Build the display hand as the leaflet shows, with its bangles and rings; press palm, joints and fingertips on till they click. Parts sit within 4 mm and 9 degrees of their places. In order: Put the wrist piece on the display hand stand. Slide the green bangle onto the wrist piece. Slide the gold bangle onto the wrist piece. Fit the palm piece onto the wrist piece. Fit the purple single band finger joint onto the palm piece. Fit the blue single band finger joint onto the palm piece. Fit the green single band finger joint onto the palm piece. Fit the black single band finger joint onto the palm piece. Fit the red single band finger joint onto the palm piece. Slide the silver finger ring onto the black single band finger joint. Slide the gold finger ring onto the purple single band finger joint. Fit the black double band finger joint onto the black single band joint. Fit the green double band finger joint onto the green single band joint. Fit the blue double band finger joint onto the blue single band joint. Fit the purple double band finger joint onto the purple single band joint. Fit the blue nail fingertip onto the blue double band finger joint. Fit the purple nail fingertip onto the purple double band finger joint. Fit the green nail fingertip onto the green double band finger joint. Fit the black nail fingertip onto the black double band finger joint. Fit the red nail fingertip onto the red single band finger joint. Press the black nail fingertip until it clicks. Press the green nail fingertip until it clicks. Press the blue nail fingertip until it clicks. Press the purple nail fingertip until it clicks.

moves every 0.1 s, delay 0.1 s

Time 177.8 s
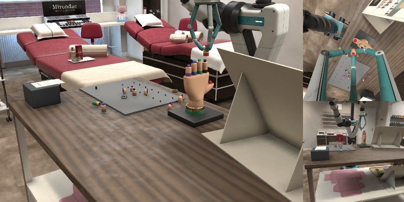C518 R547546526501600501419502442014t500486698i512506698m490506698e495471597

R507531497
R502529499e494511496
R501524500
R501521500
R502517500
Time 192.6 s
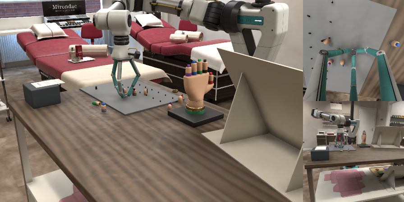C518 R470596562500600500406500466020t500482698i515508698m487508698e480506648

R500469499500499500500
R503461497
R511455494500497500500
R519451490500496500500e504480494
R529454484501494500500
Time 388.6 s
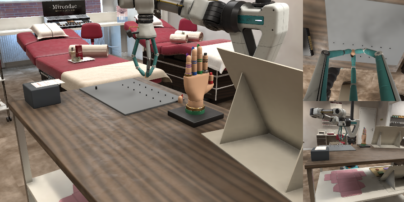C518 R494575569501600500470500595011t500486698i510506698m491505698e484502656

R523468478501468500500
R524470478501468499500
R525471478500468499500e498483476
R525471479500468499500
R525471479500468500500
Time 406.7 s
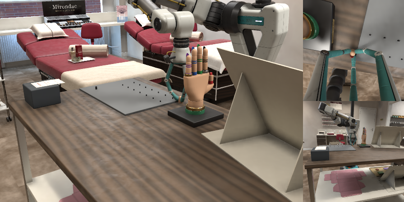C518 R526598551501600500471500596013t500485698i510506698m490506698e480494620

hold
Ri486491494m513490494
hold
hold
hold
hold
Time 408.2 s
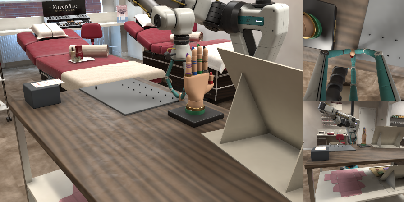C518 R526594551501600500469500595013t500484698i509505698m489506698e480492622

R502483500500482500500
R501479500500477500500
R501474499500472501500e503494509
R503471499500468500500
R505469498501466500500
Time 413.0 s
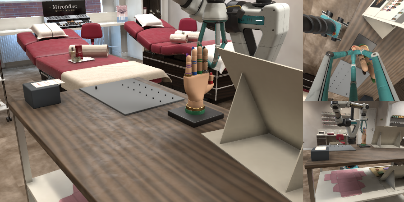C518 R551558525499600500419499441000t500496699i504503700m495503700e491481589

R514484525
R506485528e497493524
R498490528501501500500t500512496i483490492m516491493
R493493521501504500500t500514494i481488490m519489491
R492495516501507500500i480488490
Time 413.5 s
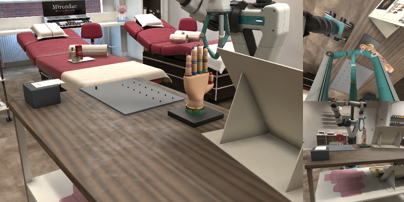C518 R554552536499600500419499442000t500496699i504503700m495503700e490478598

R491496514500511500500t500509496i486491493m514492493
R489496516500514500500t500502499i495497497m505497497
R486496520500517500500t500492500i507503499m494503499e494501533
R484496522501519500500t500497500i503502499m498502500
R483497524501520500500t500493501i507504500m494504501
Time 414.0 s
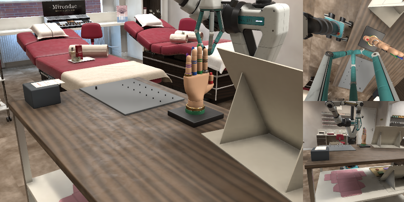C518 R548550543499600500409499459003t500491699i506504699m493504699e488478610

R484497523501520500500t500496501
R485498520500518500500t500491500i508505500m492504500e497504535
R488498517500515500500t500498500i502501500m498501500
R492499512500510500500t500495500i505503500m495503500
R495498507500507500500t500496500i504502500m496503500
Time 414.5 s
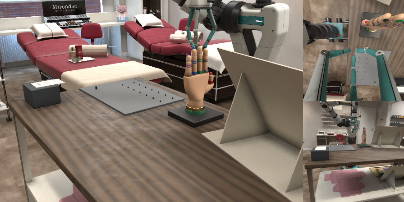C518 R541550553500600500401500485020t500483699i514508699m486508700e486479623

hold
Rt500498500m498501500
R502499500
hold
hold
B497500500
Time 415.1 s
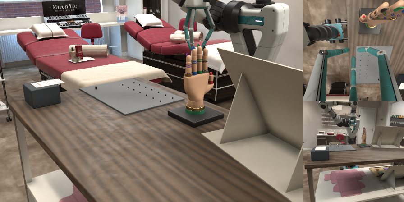C518 R539550554500600500401500490030t500479699i518511699m482511700e486479625

B488500500
B476500500
B463500500
B453500500
B445500500
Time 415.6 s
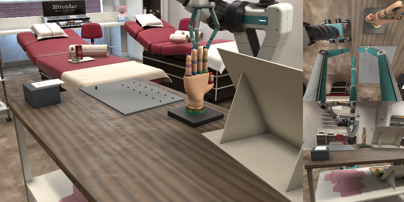C518 R549550562500600500401500490030t500479699i518511699m482511700e498479634

B439500500
B436500499
B436500499
B440500500
B446500500
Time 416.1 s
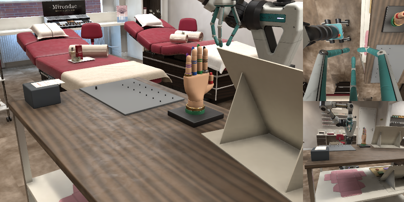C518 R574550583500600500401500490030t500479699i518511699m482511700e523479655

B454500500
B465500500
B477500499
B490500499
hold
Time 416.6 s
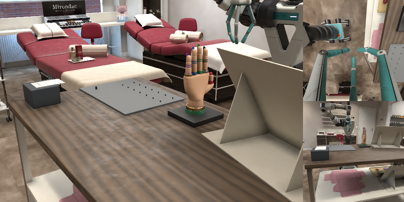C518 R589550595500600500401500490030t500479699i518511699m482511700e536479666

hold
hold
hold
hold
hold
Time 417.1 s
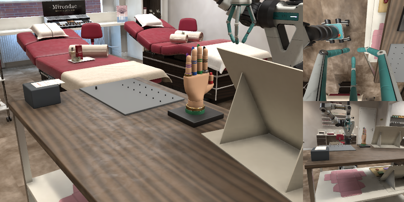C518 R589550595500600500400500490030t500479699i518511699m482511700e536479666

hold
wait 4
R501502501
R501506503
R500509504500502500500
R499510504500504500500
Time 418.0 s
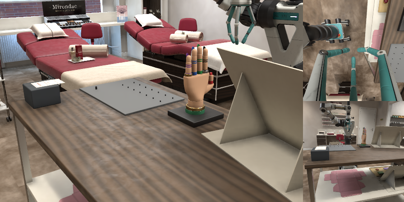C518 R589551596500600500400500490030t500479699i518511699m482511700e536480666

R499512505500508500500
R498515507500512501500
R497521510500519501500
R496526512500524501500e497509518
R495531513500528500500
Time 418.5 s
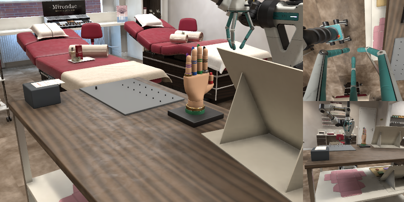C518 R587558599500600500400500508030t500479699i518511699m482511700e534483670

R494533513500531500500
R493534514500532501500e497512517
R493535514500532501500
R494536515500532501500
R494537515500532501500
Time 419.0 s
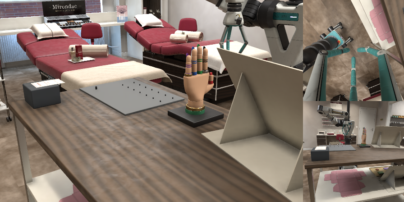C518 R584574605499600500415499553030t500479699i518511699m482511700e533488676

R495538515500532501500e496515512
R496538514500533501500t500499500i501501500m499501500
R498537514500533501500
R499536514500533501500t500497500i502501500m498501500
R500536513501532501500t500495500i504502500m496502500e495515504
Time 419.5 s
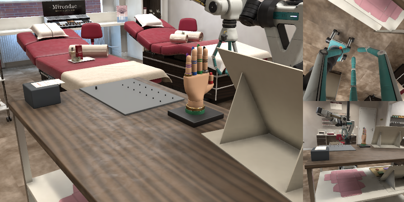C518 R581591611499600501452498588032t500478699i519511699m481511700e531495678

R501536512501532501500t500498500i502501500m498501500
R502537512501532501500t500494500i506503500m494503500
R503537511501532501500t500498500i502501500m497501500
R505537512500533501500t500493500i507504500m493504500
R506537511500533500500t500498500i502501500m498501500
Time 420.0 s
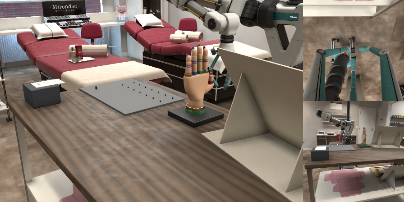C518 R581608617499600503500497600045t500471700i525514699m475514700e528503676

R507538511501532500500t500493500i506504500m494504500e493541506
R507539511501532500500t500498500i502501500m498501500
R509538510501533501500t500493500i506504500m494504500
R509535509500531501500t500491500i508505500m492505500
R508523506500521500500
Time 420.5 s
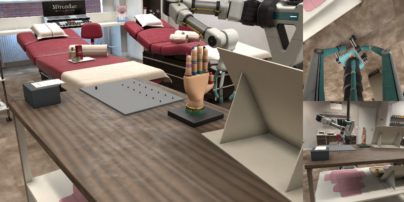C518 R584626622501600504549496587062t500462700i532519699m468519700e525519675

R505511503500510500500
Ri502501500
Rt500499500
hold
R502501501500502500500t500497500i502501500m498501500
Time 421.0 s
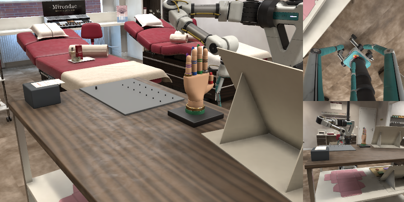C518 R585631623501600504560496580075t500456700i538522699m462522700e525522675

R505512503500511500500t500495500i504502500m496502500
R509524505501522500500t500498500i502501500m498501500
R514533506501530500500t500494500i506503500m494503500
R516536505501532500500t500498500i503501500m497502500e501534498
R517537505500532500500t500493500i507504500m493504500
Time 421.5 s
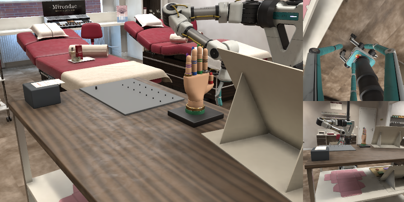C518 R588639625503600505579495561087t500450700i543525700m457525700e525532674

R518536505500532500500t500498500i502501500m498501500
R520536505500533500500t500493500i506504500m494504500e505536502
R521534503500533499500t500497500i502501500m498501500
R523533502500532499500t500493500i506504500m493504500
R523531501500531499500t500498500i502501500m497501500
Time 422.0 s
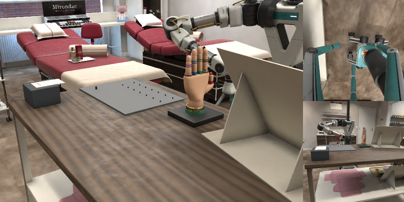C518 R596656627506600503599494515101t500443700i549528700m451528700e528549673

R523527500500528500500t500493500i507504500m493504500e510534501
R520523499500524500500t500497500i503502500m498501500
R516517499500519500500t500492500i507504500m494504500
R513514500500513500500t500497500i503502500m498502500
R517518499500508500500t500493500i507504500m493504500
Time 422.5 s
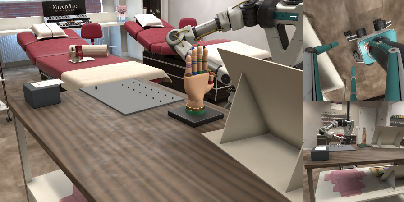C518 R604667627507600501597493477119t500434700i557533700m443533700e532562673

R523526499t500492500i507504500m492504500e515532500
R527533499
R526537499
R522537499
R517535499e513523493
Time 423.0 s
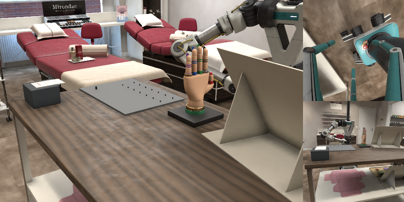C518 R614680627507600502596493472137t500425700i565537700m435537700e539578669

R512532500
R508528500
R507523499
R505518499e505507498
R504513499
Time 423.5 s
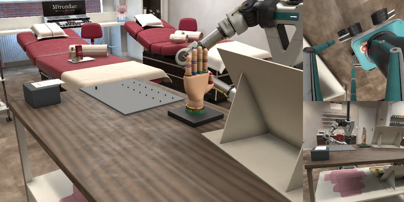C518 R619694626507600501596493472137t500425700i565537700m435537700e544585667

R503509500
R502505500
hold
hold
hold
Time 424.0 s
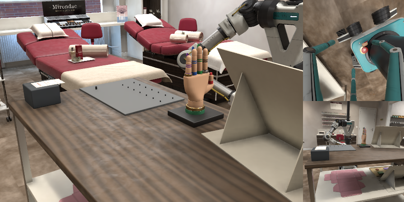C518 R619697626507600501596493472137t500425700i565537700m435537700e545586666

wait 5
R501500500t500501500i499500500m501500500
R502502500t500503500i496498500m503498500
R505506500t500509501i489494501m510494501
R507509500501501501500t500503500i497498500m502499500
R509512500t500506499i497498499m504498499
R510515500501501501500t500505499i498498499m504498499
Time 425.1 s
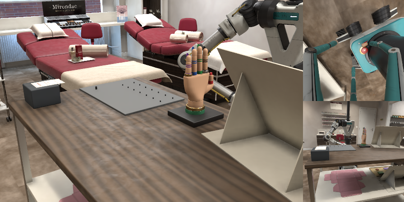C518 R621700626507600502596494472123t500431700i558534700m441534700e547589666

R510516501501501501500t500510500m509495500
R509515501501501502500t500506500i495497500m504498500
R508513500t500504500i495497500m504498500
R507512500t500505500i492496500m506497500
R506510500t500501500i498499500m501499500
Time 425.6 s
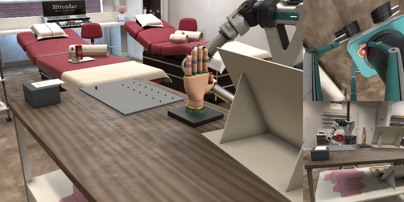C518 R624706627505600503595496470106t500441699i552529699m449530700e552594664

R505508500t500499500
R504505499m498501500
hold
R502501500
hold
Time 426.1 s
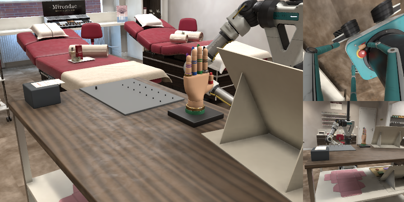C518 R626710627505600503595496470103t500442699i550529699m450529700e553595663

hold
hold
hold
hold
R500499500
hold
hold
R500500500
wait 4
R501499500
hold
hold
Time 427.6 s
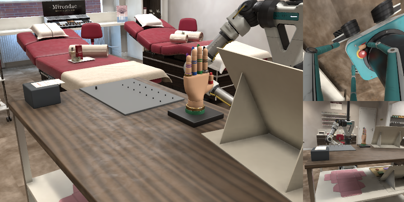C518 R626710627505600503595496470103t500442699i550529699m450529700e553595664

hold
R501501500
R502502500
R502504500
R502504500
R502505500
R502505500
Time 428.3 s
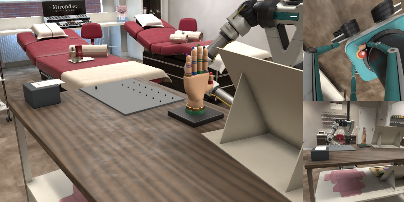C518 R626711627505600503595496470103t500442699i550529699m450529700e554596664

R502505500
R501504499
hold
R500501499
hold
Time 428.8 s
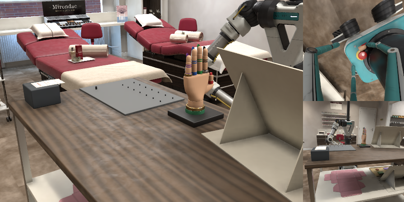C518 R627713627505600503595496470103t500442699i550529699m450529700e555597663

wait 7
Rt500501500i499500500
Rt500505500i493496500m506497500
Rt500502500i498499500m501500500
Rt500503500i497498500m503499500
Rt500508500i492495500m508495500
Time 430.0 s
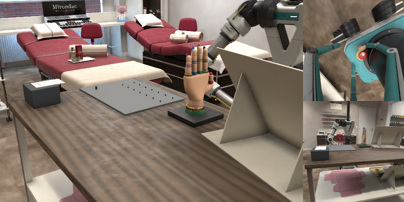C518 R626714627505600503595496470097t500445699i546527699m452528700e555597663

Rt500504500i498499500m503498500
Rt500505500i495497500m505497500
Rt500498500i503502500m498501500
hold
hold
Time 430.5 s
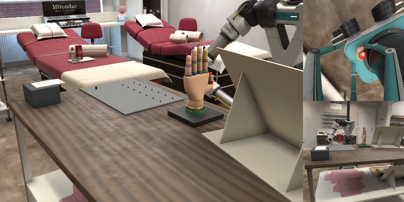C518 R626714627505600503595496470088t500449699i543525699m457525700e555597663

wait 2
Rt500501500i499499500m501499500
Rt500506500i493496500m507496499
Rt500502500i498499500m501499500
Rt500503500i497498500m503498500
Rt500508499i491495499m508495499
Rt500501500i499500500m501500500
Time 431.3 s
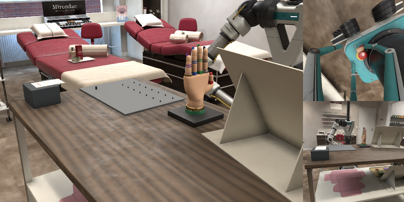C518 R626714627505600503595496470080t500453699i540523699m460523700e555597663

Rt500505500i494497500m506497500
Rt500498501i503502501m497502501
Rm498501500
Rt500498500
hold
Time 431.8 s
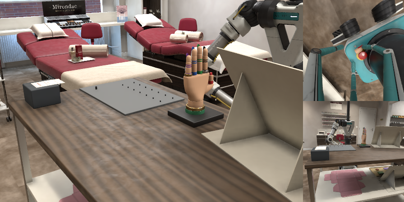C518 R626714627505600503595496470075t500456700i537522700m462522700e555597663

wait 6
Rt500502500i498499500m501499500
Rt500503500i496497500m504498500
R501500500t500501500i499499500m501500500
Rt500501500m501499500
Rt500502500i499499500m501499500
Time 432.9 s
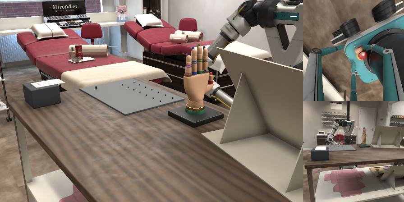C518 R626714627505600503595496470071t500458700i536521700m463521699e555597663

Rt500503499i495497499m504498499
Rt500501500i499499500m501500500
Rt500503500i497498500m503498500
Rt500501500i499500500m501499500
Rt500502500i497498500m502498500
R501500499t500506499i492496498m507496499
Rt500503500i498499500m503499500
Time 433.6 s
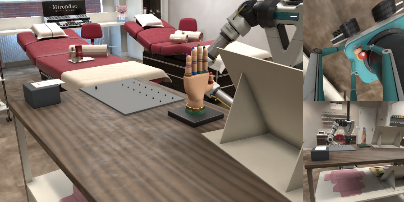C518 R627714627505600503595496470061t500462699i531518699m467518699e555597663

Rt500502500i497498500m503499500
R501500500t500500501i502501501m499501501
Ri499500501m500500501
Rt500501500i498499500m502499500
R501499500t500506499i492495498m508495498
Rt500501500i499499500m501499500
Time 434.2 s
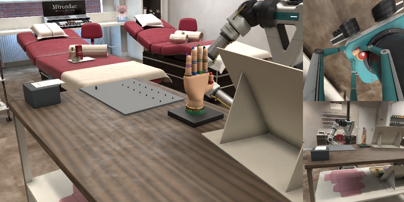C518 R627714627505600503595496470052t500466699i527515699m472516699e556598663

Rt500501500i502501500
Rm497502501
Ri502501500
hold
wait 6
R501499500500497500500
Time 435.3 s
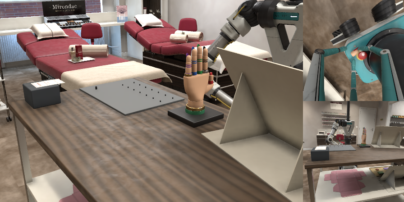C518 R627714627505600503595496470050t500468699i527515699m473516699e556598663

R501500499500495500500t500504499i495497499m506496499
R501500499500495500500t500501500i499499500m502499500
Rt500504500i497499500m503498500
Ri496498500m504498499
Rt500500501i499500500m501499500
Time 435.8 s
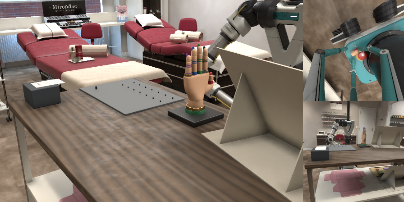C518 R627714626505600503597496475041t500473699i523513699m477513699e555597662

Rt500501500i498499500m503499500
Rt500506499i493496499m507496499
Rt500501500i501500501m500500501
Rt500504499i496498499m504498499
Rt500500501i503501501m497502501
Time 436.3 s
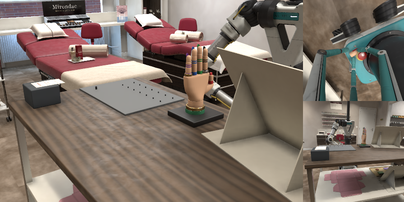C518 R627714626505600503597496475034t500475699i520512699m481511699e555597662

Ri499499501m500500501
Rt500500501i498499500m502499500
Rt500506498i491495497m509494497
Rt500502500i500501500m500499500
Rt500502500i500500501m499500501
Ri500500501m500500501
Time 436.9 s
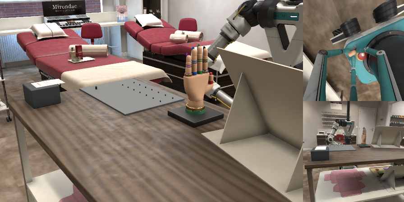C518 R627714626505600503597496475025t500479699i516510699m484509699e555597662

Rt500505499i492495498m508496498
Rt500503500i498499500m502499500
Rt500503499i497498499m503498499
Rt500506498i494496498m506496498
Ri493496497m507496497
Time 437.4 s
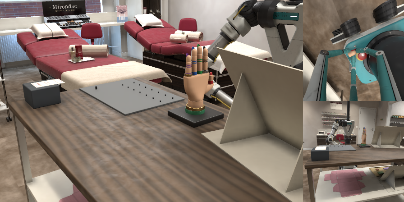C518 R627714626505600503597496475019t500482699i513508698m487507699e555597662

Ri493496498m508496498
Rt500505499
Rm507495498
Rt500506499i493496498m507495497
hold
